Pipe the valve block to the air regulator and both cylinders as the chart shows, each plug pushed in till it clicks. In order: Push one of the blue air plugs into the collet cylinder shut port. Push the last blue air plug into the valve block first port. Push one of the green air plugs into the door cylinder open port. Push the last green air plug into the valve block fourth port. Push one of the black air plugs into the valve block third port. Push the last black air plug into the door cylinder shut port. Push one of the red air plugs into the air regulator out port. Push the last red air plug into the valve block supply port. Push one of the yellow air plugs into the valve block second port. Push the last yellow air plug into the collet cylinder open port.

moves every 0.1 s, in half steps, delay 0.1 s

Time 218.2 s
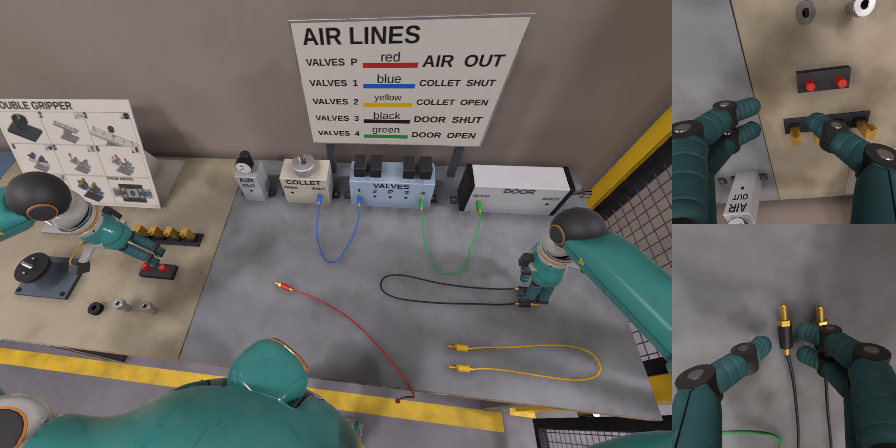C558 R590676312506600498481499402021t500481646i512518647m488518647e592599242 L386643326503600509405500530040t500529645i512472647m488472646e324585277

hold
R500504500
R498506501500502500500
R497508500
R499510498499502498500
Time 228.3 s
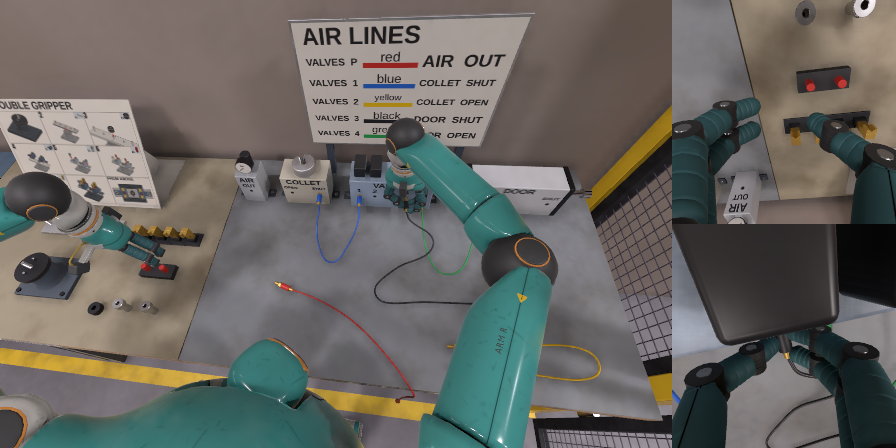C558 R531667366511599504596490473006t500487645i512510646m488512648e555609295 L386643326503600509405500530040t500529645i512472647m488472646e324585277

Rt500506498
R500500503500500500500m500493497
hold
hold
R500500500t500509497i500493497m500492497
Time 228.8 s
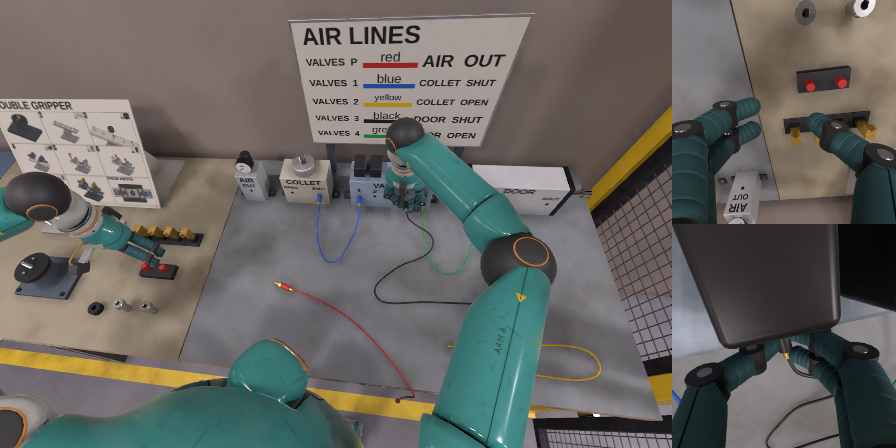C558 R531667366511599503596490474006t500488645i512510646m488511647e554609296 L386643326503600509405500530040t500529645i512472647m488472646e324585277

Rt500510496
Rt500503499i500497499m500497499
Rt500499500i500501500m500501500
Rt500497500i500503500m500502500
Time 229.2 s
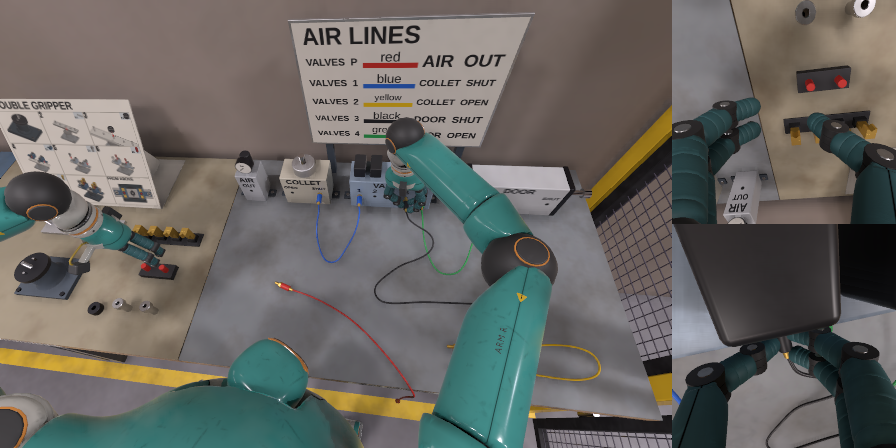C558 R531667366511599504596490473007t500487645i512510646m488512648e554609295 L386643326503600509405500530040t500529645i512472647m488472646e324585277

Rt500496500i500504500m500504500
Rt500495500i500505500m500504500
Rt500497500m500504500
Rm500504499
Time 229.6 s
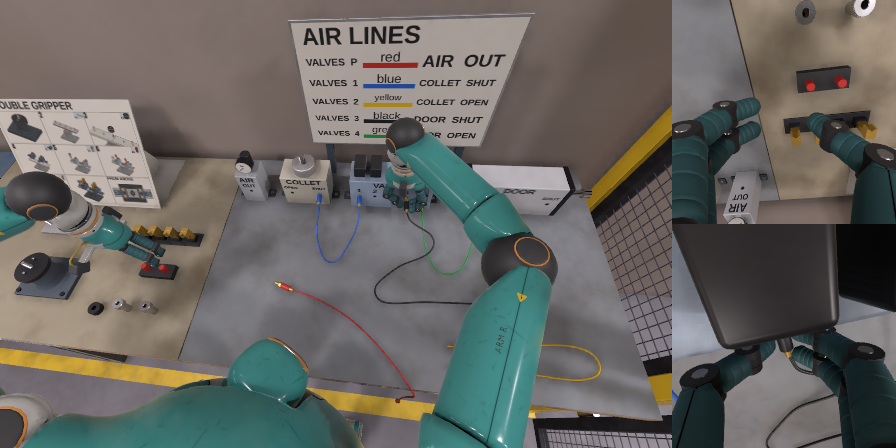C558 R531667366511599504596490473014t500483645i512514646m488515648e554609295 L386643326503600509405500530040t500529645i512472647m488472646e324585277

Ri500502500m500502499
R499502498500496500500
R500504500500492500500
R500506500503492500500
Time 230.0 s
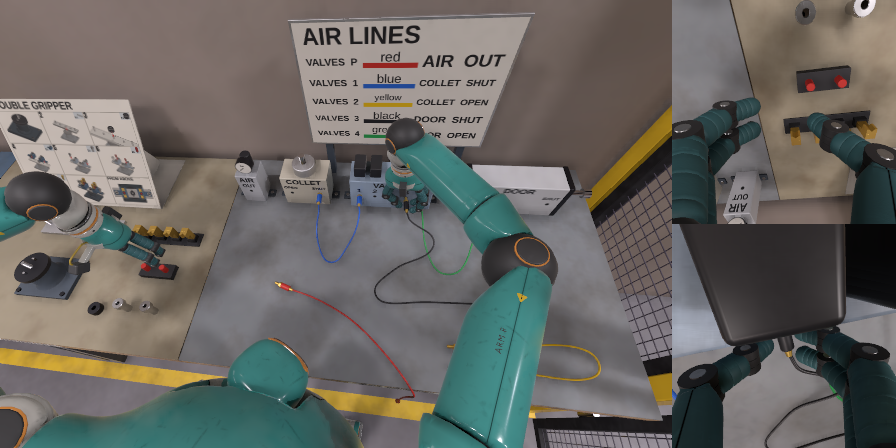C558 R530668366511599504597490476017t500483645i512516646m488518647e555609295 L386643326503600509405500530040t500529645i512472647m488472646e324585277

R500504500503492500500m500499500
R500504500503492500500
R501504502503492500500
hold
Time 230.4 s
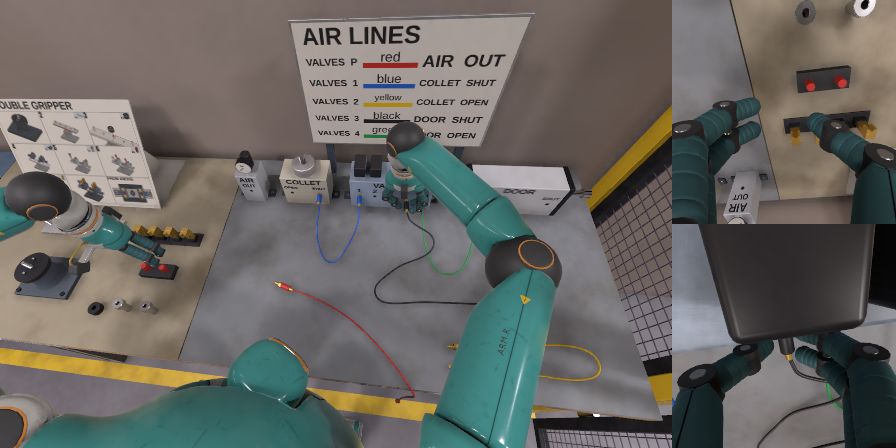C558 R531669366511599507598491482017t500483645i512517646m488517647e556609294 L386643326503600509405500530040t500529645i512472647m488472646e324585277

hold
Rt500499500
Rt500505500i500496500m500495500
hold
Rm500495500
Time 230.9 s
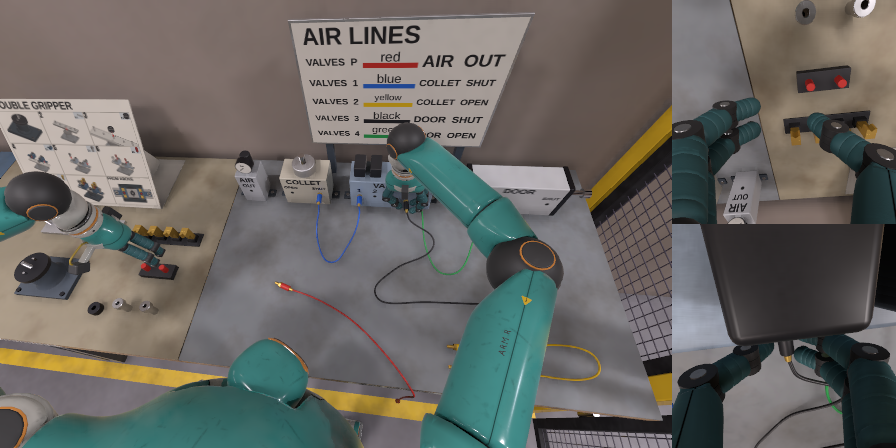C558 R531669366511599507598491482014t500484645i512515646m488515647e556609294 L386643326503600509405500530040t500529645i512472647m488472646e324585277

Ri500496500m500498500
Rt500499500i500496501m500500499
Rt500505498i500498499m500496498
Rt500515493i500491496m500488495
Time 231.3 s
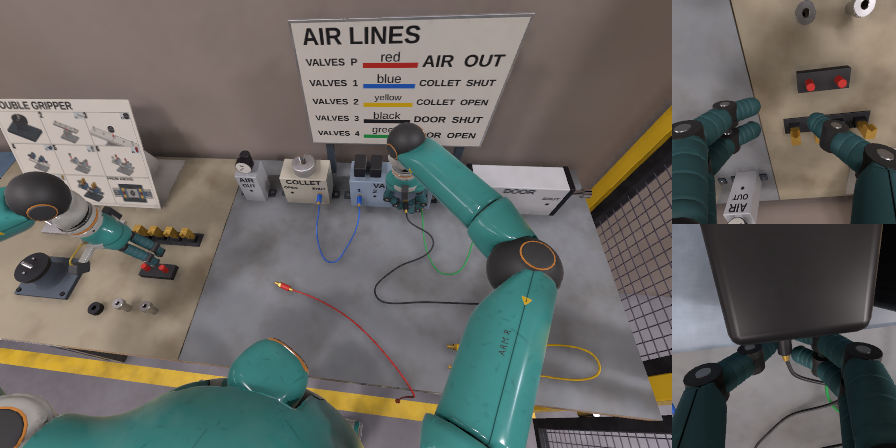C558 R531669366511599507598491482011t500485646i512513647m488514647e556609294 L386643326503600509405500530040t500529645i512472647m488472646e324585277

Rt500524488i500484492m500482493
Rt500525486i500481491m500480491
Rm500480491
Rt500523487i500481491m500479491
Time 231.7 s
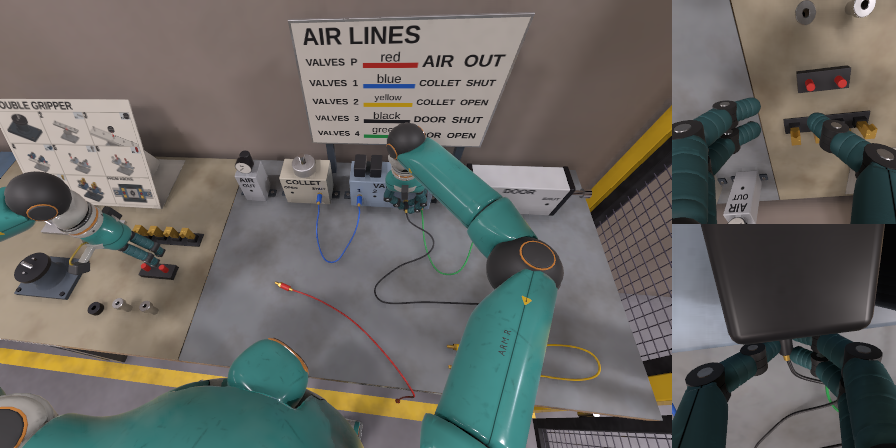C558 R531669366511599507598491482006t500489644i512512646m488512646e556609294 L386643326503600509405500530040t500529645i512472647m488472646e324585277

hold
hold
R500500503
R499500506
R500500507
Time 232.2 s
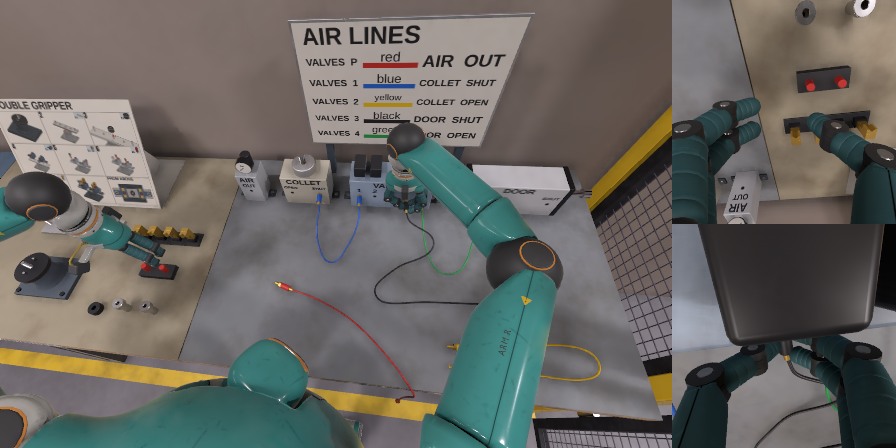C558 R531669366511599507598491482006t500489644i512512646m488512646e556609294 L386643326503600509405500530040t500529645i512472647m488472646e324585277

R502500509
R501500512
R501498512
R501498514
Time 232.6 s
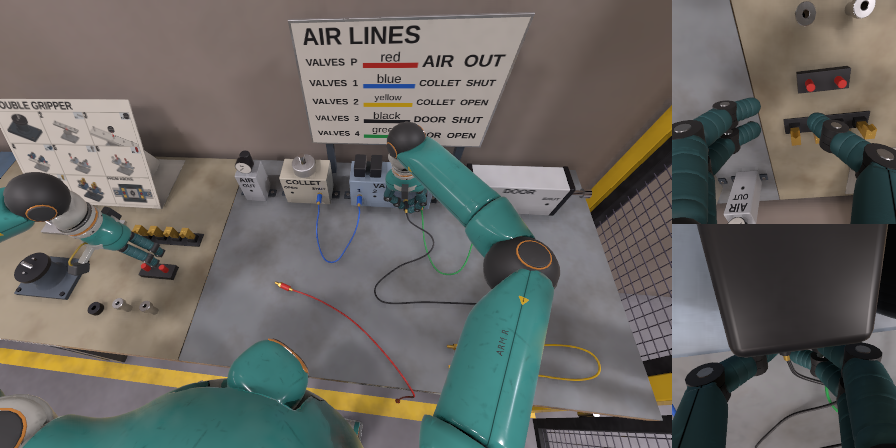C558 R531669367511599506598491482006t500489644i512512646m488512647e555609295 L386643326503600509405500530040t500529645i512472647m488472646e324585277

R501500514
R502500516
R502500516
R502500516
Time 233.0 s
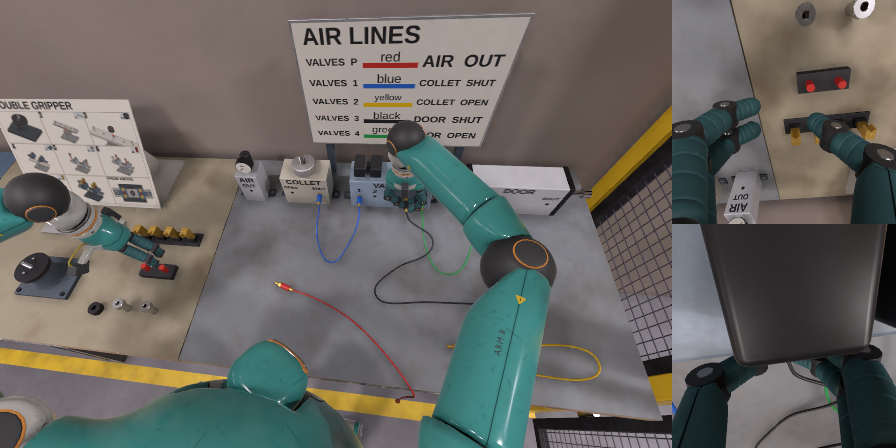C558 R531669367511599506598491482006t500489644i512512646m488512647e554609295 L386643326503600510405500530040t500529645i512472647m488472646e324585277

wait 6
R503500513
R502500509
R501500504
R500500503
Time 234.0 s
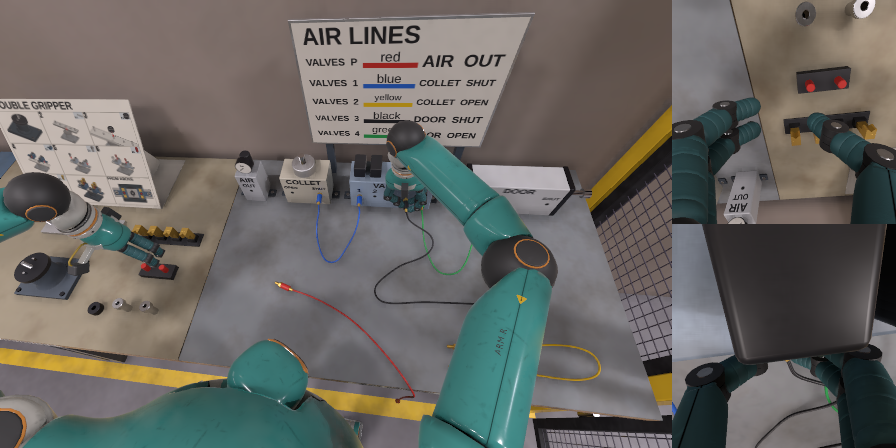C558 R531669367511599506598491482006t500489644i512512646m488512647e555609295 L386643326503600509405500530040t500529645i512472647m488472646e324585277

R500500503
hold
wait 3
R500500500
Rt500518491i500486494m500485493
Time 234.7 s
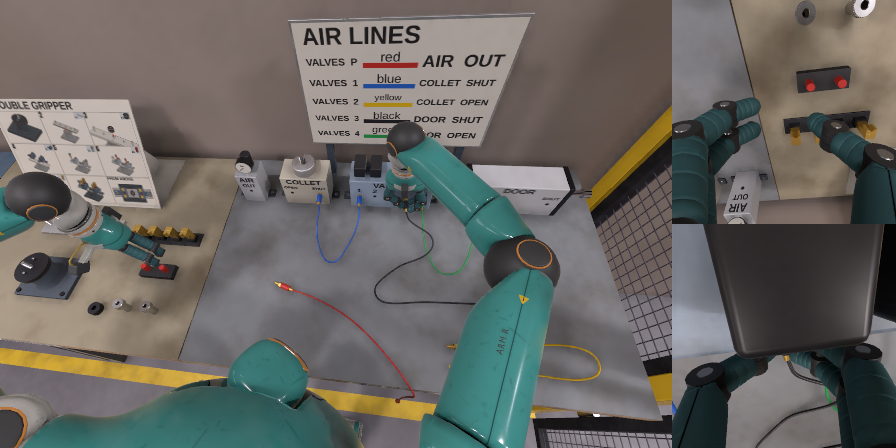C558 R531669367511599507598491482006t500489644i512512646m488512646e556609295 L386643326503600509405500530040t500529645i512472647m488472646e324585277

Rt500506497i500495498m500495498
Rt500499500i500501500m500501500
Rt500498500i500502500m500502500
Rt500497500i500503500m500503500
R502502499
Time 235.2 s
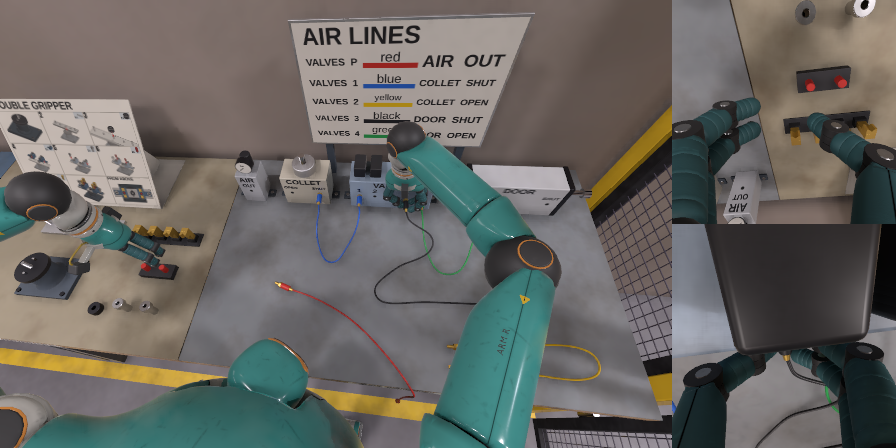C558 R531669367511599507598491482010t500487645i512513646m488514647e556609295 L386643326503600509405500530040t500529645i512472647m488472646e324585277

Ri500502500m500502500
hold
hold
R499500498505498496500
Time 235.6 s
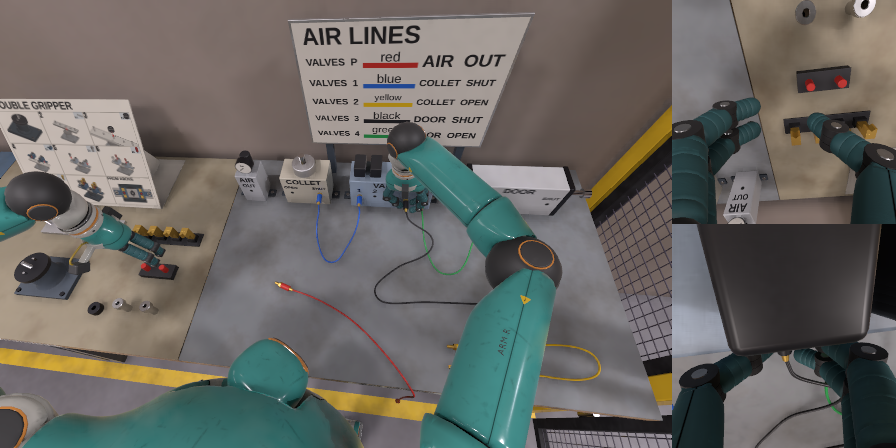C558 R531669367511599507598491482014t500485645i512516646m488516647e556609295 L386643326503600509405500530040t500529645i512472647m488472646e324585277

R499502498510498493500
R499504498510498493500m500501500
R499504498510500493500t500499500
R500502497511500491500
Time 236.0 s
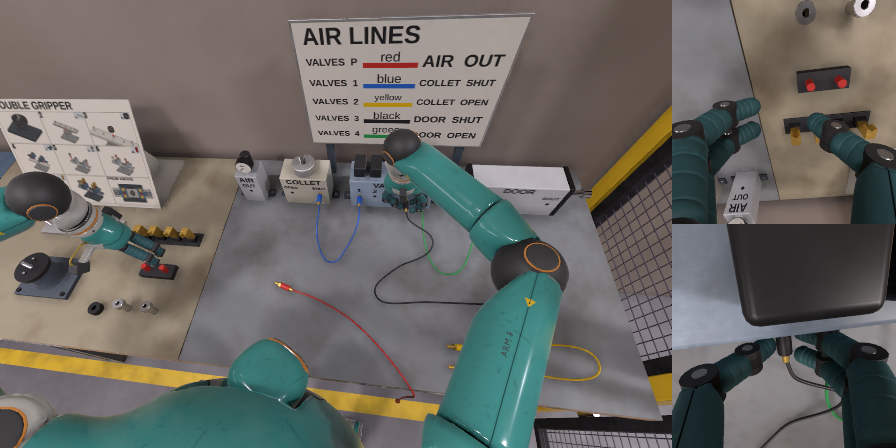C558 R531669366515598513598487483015t500485645i512516646m488516647e558609293 L386643326503600509405500530040t500529645i512472647m488472646e324585277

R502502499510500493500
R500502500505498496500t500499501i500501500
hold
R500500500500500500500
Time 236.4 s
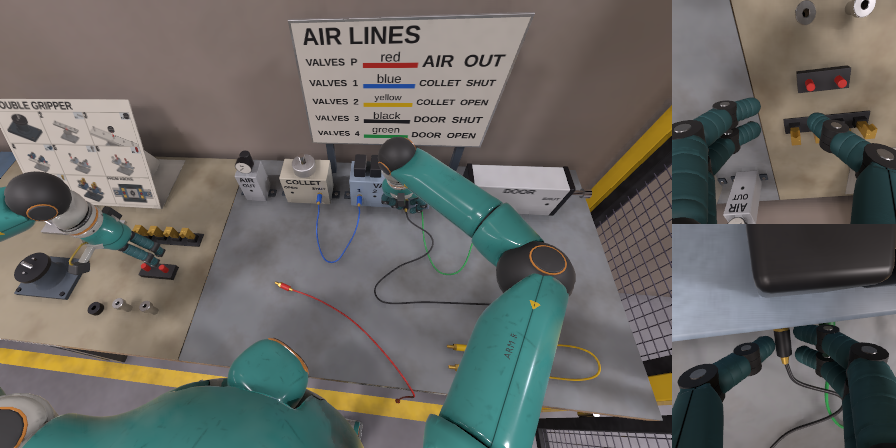C558 R531670366519596519597484483016t500483645i512516646m488517647e559609292 L386643326503600509405500530040t500529645i512472647m488472646e324585277

Rt500504500i500496500m500495500
Rt500505500i500495500
Rt500505500m500495500
Rt500500499i500495500m500494500
Rt500502500i500499500m500499500
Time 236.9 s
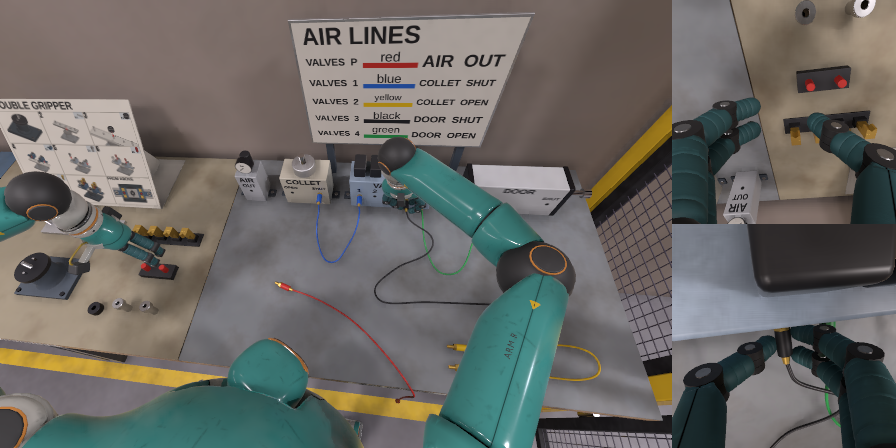C558 R531670366519596518597484483010t500486646i512513647m488513647e559609292 L386643326503600509405500530040t500529645i512472647m488472646e324585277

Rt500511495i500492497m500492497
Rt500522490i500486493m500486493
Rt500527485i500480490m500480490
hold
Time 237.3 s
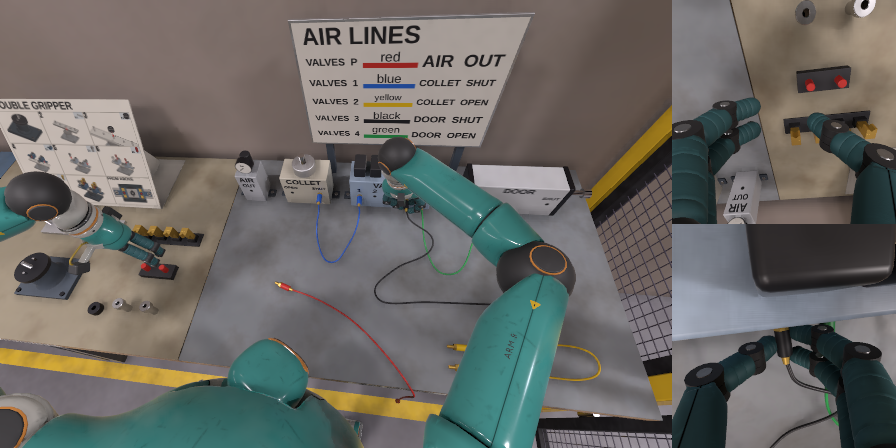C558 R531670366519596518597484483006t500488645i512512646m488511646e559609292 L386643326503600509405500530040t500529645i512472647m488472646e324585277

R500500500496500501500
R500498503491500502500
R500498503488500501500
R500496503490500500500
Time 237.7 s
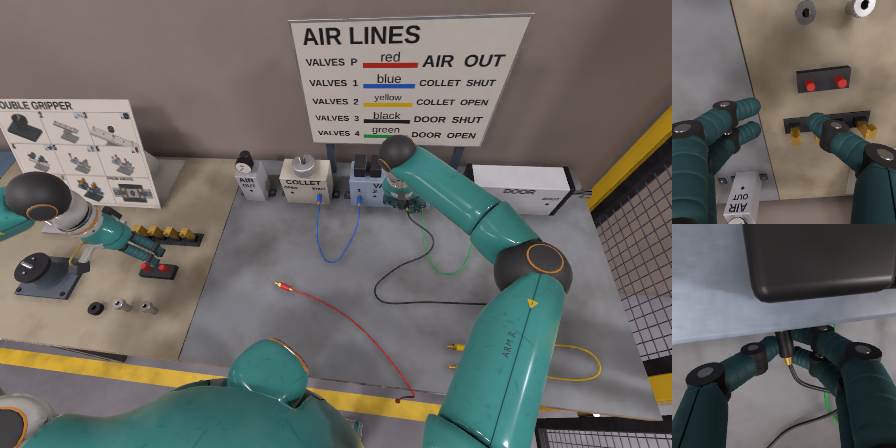C558 R531670366518597515597484483005t500489644i512512646m488511646e558609293 L386643326503600509405500530040t500529645i512472647m488472646e324585277

hold
R500498500497500500500
hold
hold
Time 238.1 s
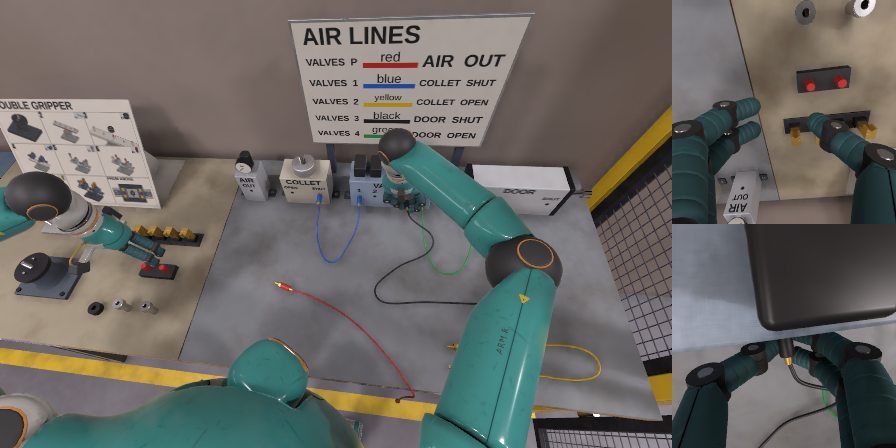C558 R531669366518598510597483484005t500489644i512512646m488511646e556609295 L386643326503600509405500530040t500529645i512472647m488472646e324585277

hold
R500500500503500500500
R500500500507504500500
R497502500509506498500
R497502500509506498500
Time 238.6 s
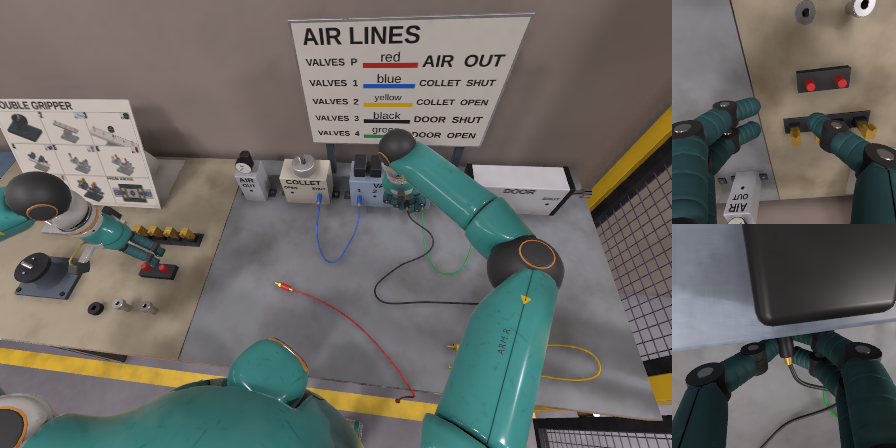C558 R531669366519597513597484481005t500489644i512512646m488511646e557609294 L386643326503600509405500530040t500529645i512472647m488472646e324585277

R498502501507504500500
R500502503
R501500504
R500500507
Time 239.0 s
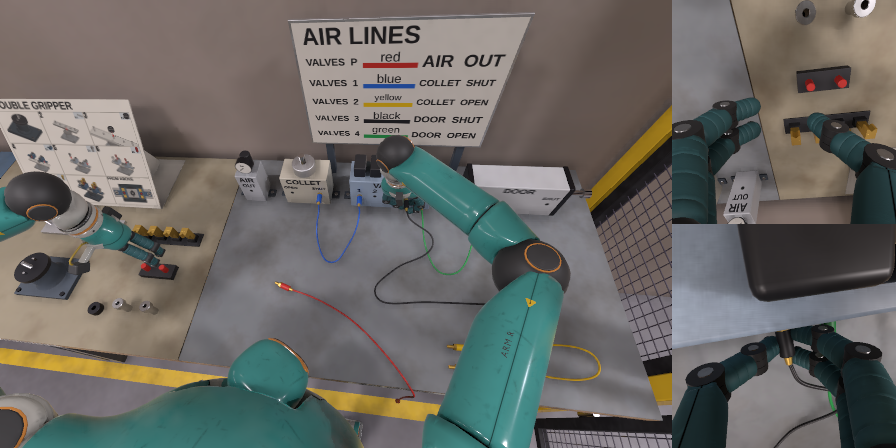C558 R530670366520597516596484478005t500489644i512512646m488511646e558609293 L386643326503600509405500530040t500529645i512472647m488472646e324585277

R500500510
R501498512
R501498512
R501498512
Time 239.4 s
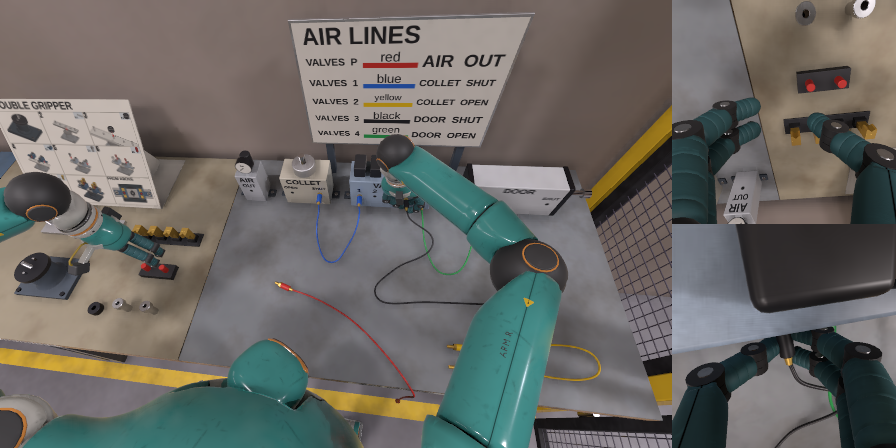C558 R531670367520597516596484478005t500489644i512512646m488511646e557609294 L386643326503600509405500530040t500529645i512472647m488472646e324585277

R501498514
R502498516
hold
hold
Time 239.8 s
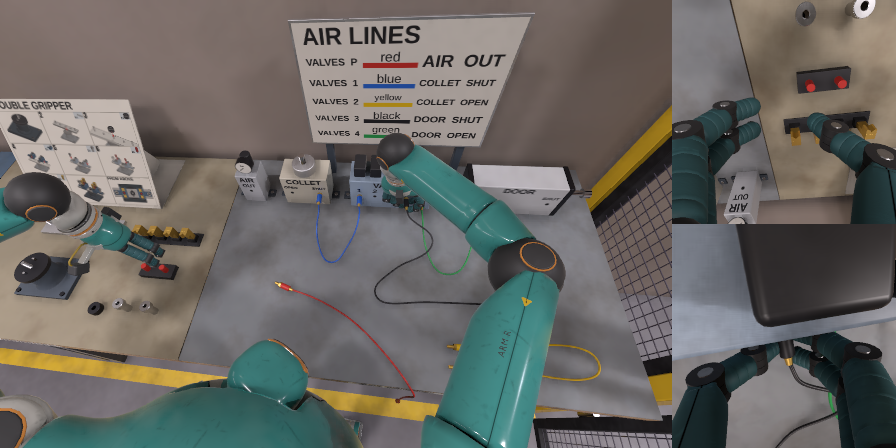C558 R531670368520597516596484478005t500489644i512512646m488511646e557609294 L386643326503600509405500530040t500529645i512472647m488472646e324585277

hold
hold
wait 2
R501498504
R500498500
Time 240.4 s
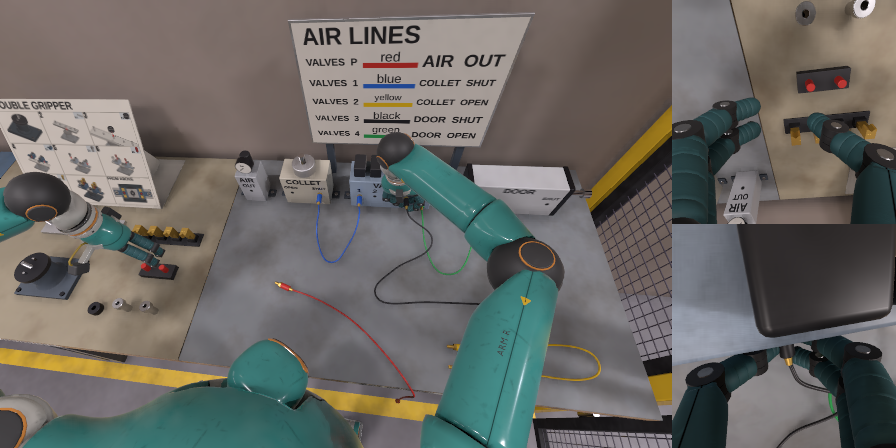C558 R531670368520597516596484478005t500489644i512512646m488511646e557609294 L386643326503600509405500530040t500529645i512472647m488472646e324585277

R499500496
R498500494
hold
hold
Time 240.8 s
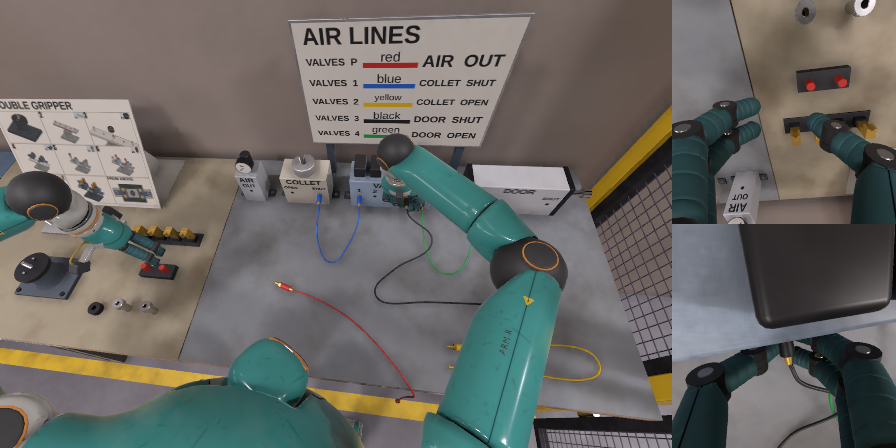C558 R531670368520597517596484478005t500489644i512512646m488510646e557609294 L386643326503600509405500530040t500529645i512472647m488472646e324585277

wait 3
R500500500500500500500 L499494498
hold
L500498500
hold
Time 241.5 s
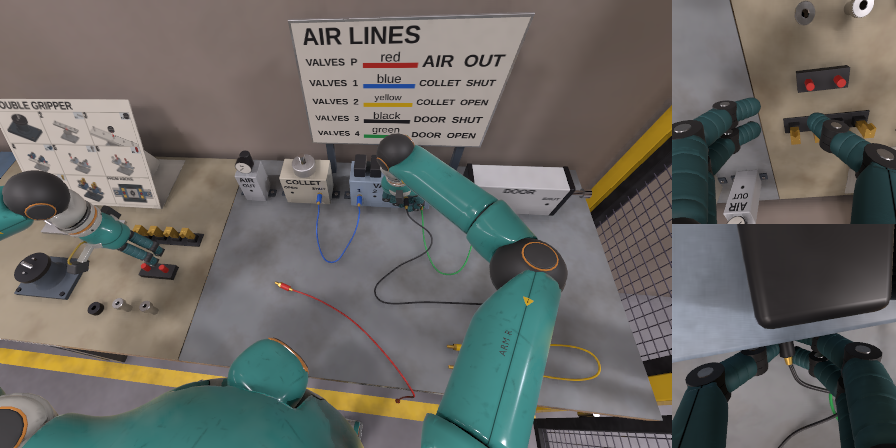C558 R531670368520597517596484478005t500489644i512512646m488510646e557609294 L385642326503600509405500530040t500529645i512472647m488472646e324585276

Rt500522488i500481492m500483492
Rt500513493i500489495m500490495
Rt500500499i500500499m500501499
Rt500493501i500505500m500506500
Rt500493501i500505500m500507500
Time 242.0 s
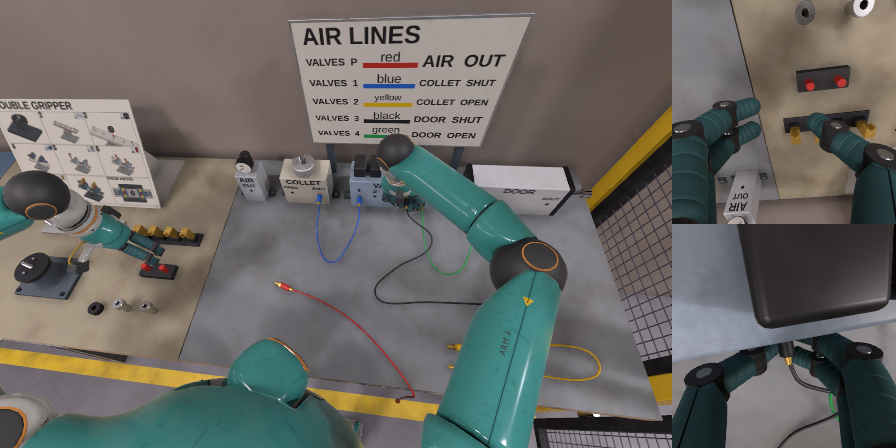C558 R531670368520597517596484478009t500487644i512514646m488512646e557609294 L386642326503600509405500530040t500529645i512472647m488472646e324585277

Rt500493501i500505500m500506501
Rt500497501i500502501
Rm500501500
Rt500501500i500499500m500499500
Rm500499500
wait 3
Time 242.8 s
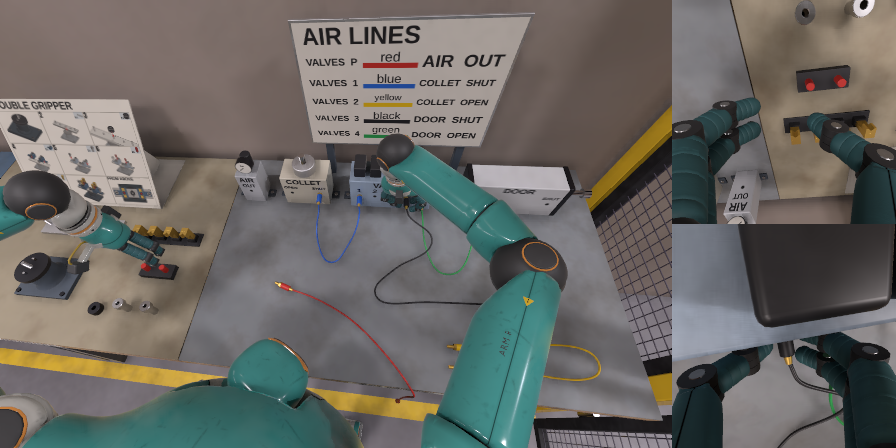C558 R531670368520597517596484478018t500482645i512517646m488517647e557609294 L386642326503600509405500530040t500529645i512472647m488472646e324585277

R500494500
R500486500
R498486501
hold
hold
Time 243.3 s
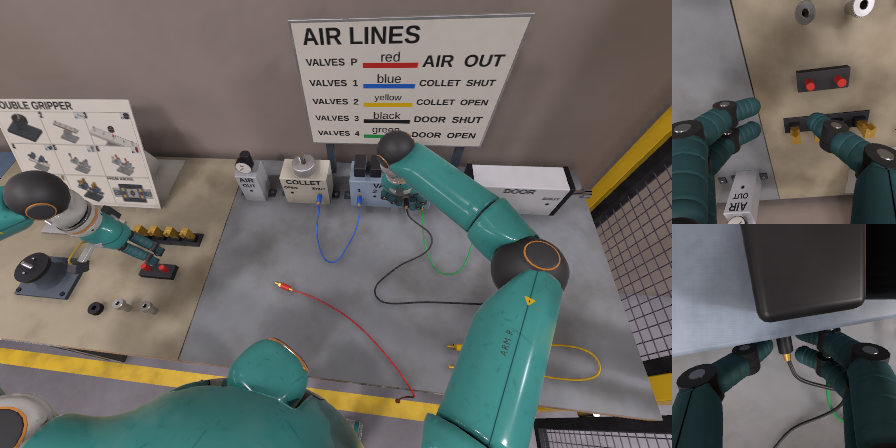C558 R531668368520597517596484478018t500482645i512517646m488517647e557608294 L386642326503600509405500530040t500529645i512472647m488472646e324585277

hold
R500498500
R499494498
R496486498
R495480496
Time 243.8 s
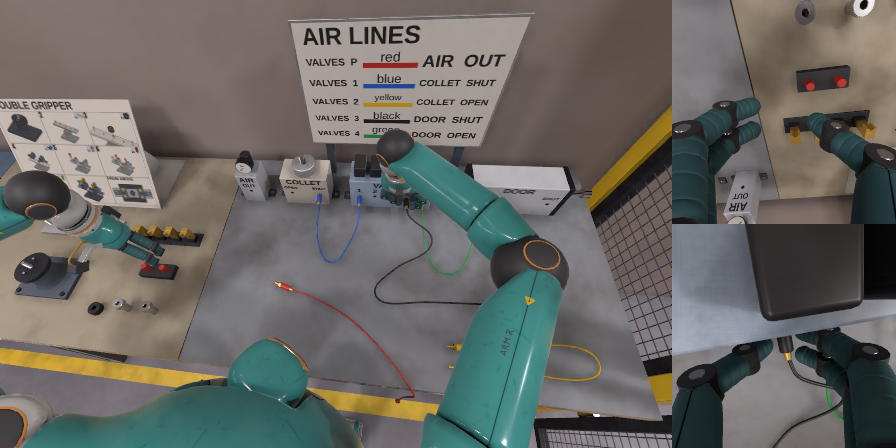C558 R530667368520597517596484478018t500482645i512517646m488517647e557608294 L386642326503600509405500530040t500529645i512472647m488472646e324585277

R495476491
R495474484
R491476469
R490480457t500498500i500502500m500502500
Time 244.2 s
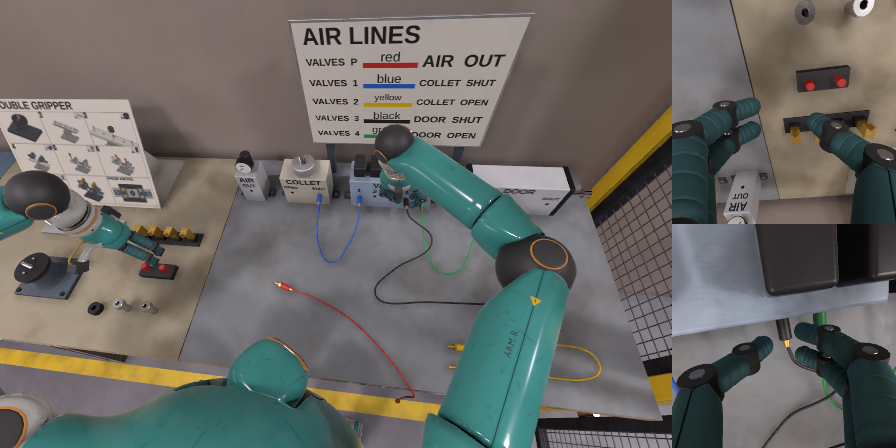C558 R529661365520597517596484478018t500482645i512517646m488517647e560605292 L386642326503600509405500530040t500529645i512472647m488472646e324585277

R493488455498508501500
R497496460500518503500
R499500463500524503500
R500500464500526503500
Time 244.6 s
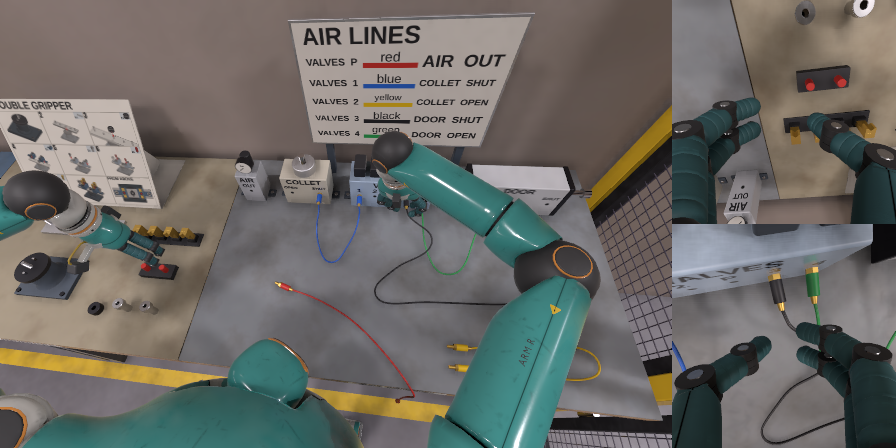C558 R528659356520597516594485470022t500480645i512519646m488519647e564604289 L386642326503600509405500530040t500529645i512472647m488472646e324585277

R505500464499526506500
R508502464499528506500
R510502464501528504500
R512500463500526503500
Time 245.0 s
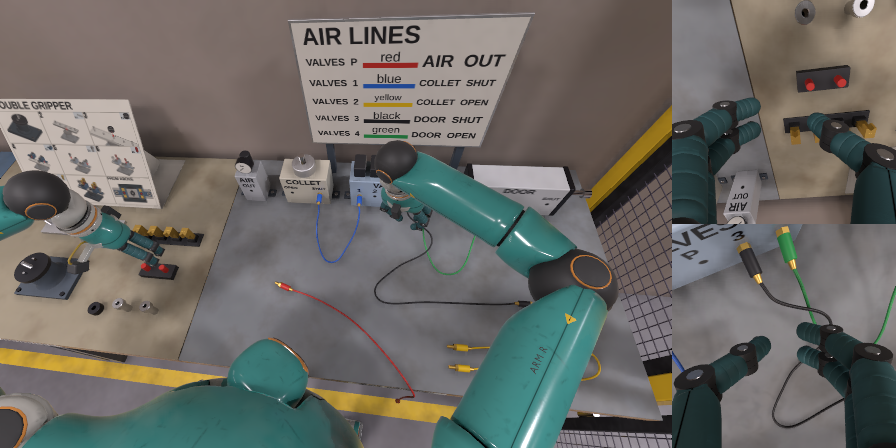C558 R528659349520597512588488454022t500480645i512519646m488519647e567604286 L386642326503600509405500530040t500529645i512472647m488472646e324585277

R515500463500526503500
R519502465501528504500
R522502466501528504500
R523502464501526504500
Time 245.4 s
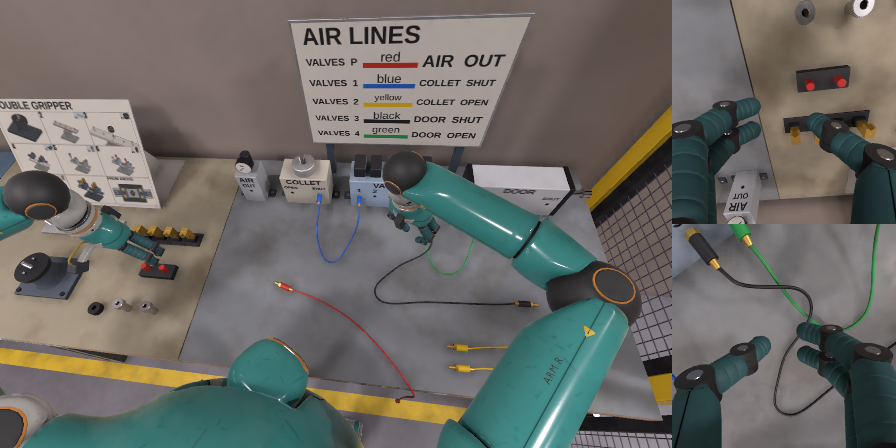C558 R532660340519598509575491435022t500480645i512519646m488519647e573604280 L386642326503600509405500530040t500529645i512472647m488472646e324585277

R525502463500526503500
R528504464498526504500
R532504466499526506500
R534504466501526504500
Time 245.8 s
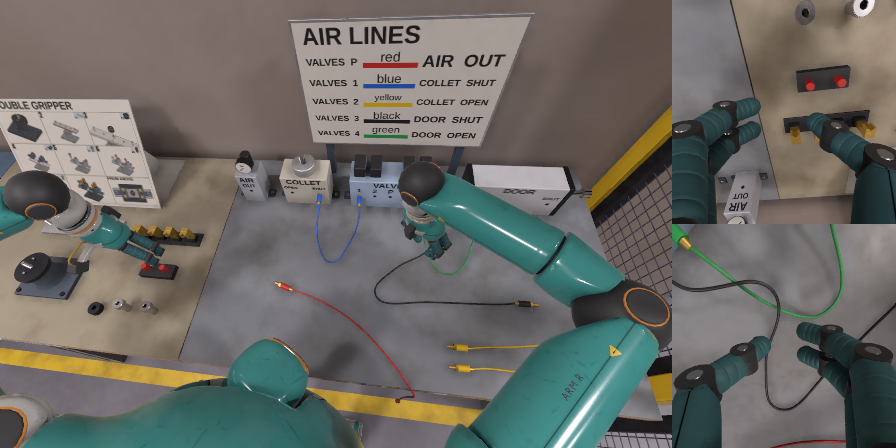C558 R537660333518598506563493423022t500480645i512519646m488519647e577604275 L386642326503600509405500530040t500529645i512472647m488472646e324585277

R536504465500528503500
R537504466500528503500
R541506468501526504500
R546506467501526504500
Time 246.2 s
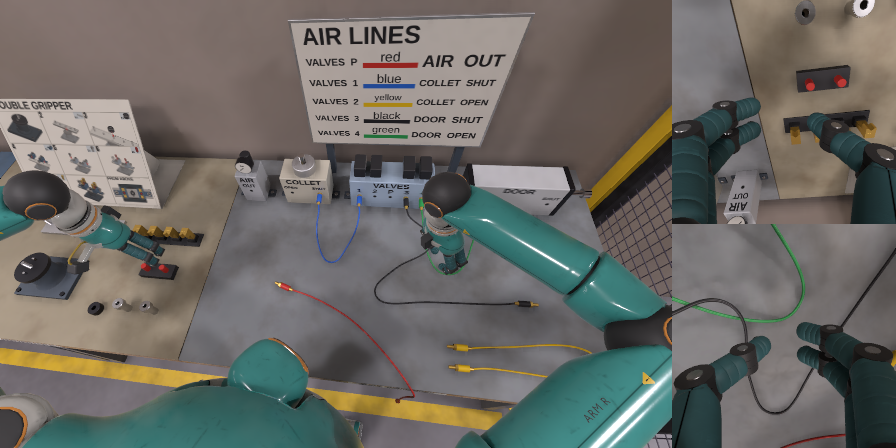C558 R546661324515599502544495410022t500480645i512519646m488519647e585602263 L386642326503600509405500530040t500529645i512472647m488472646e324585277

R547508466501526504500
R551510468501526504500
R552510470501526504500
R555510470500528503500
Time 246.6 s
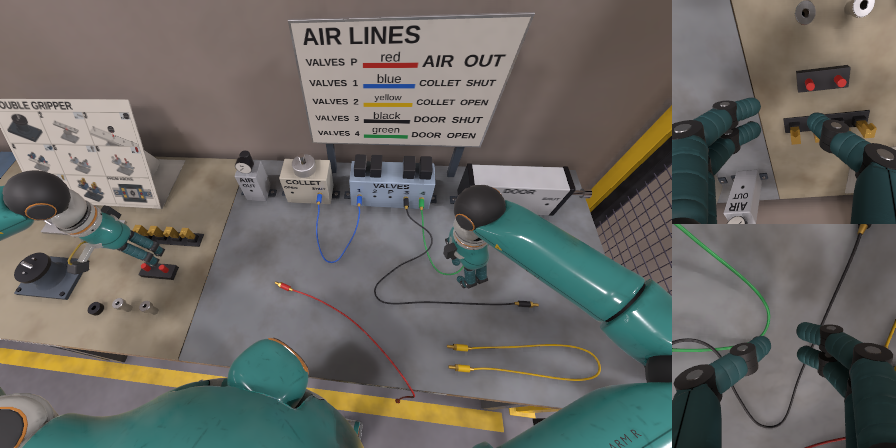C558 R556663317512599501525497403022t500480645i512519646m488519647e589600252 L386642326503600509405500530040t500529645i512472647m488472646e324585277

R558510470500528503500
R561510471501526504500
R564512471501526504500
R563512474500526503500
